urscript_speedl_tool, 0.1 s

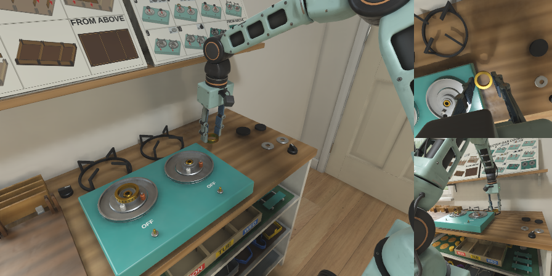R 5 406 676, -9 99 11, 76 0 64, 47. Base. Camera 1291, -1 53 85, 100 2 0

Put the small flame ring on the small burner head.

speedl(in_tool([-0.067, -0.191, -0.057, 0.00, 0.00, 0.00]), a=5)
rq_move(185)
set_base([0.000, 0.000, 0.00])
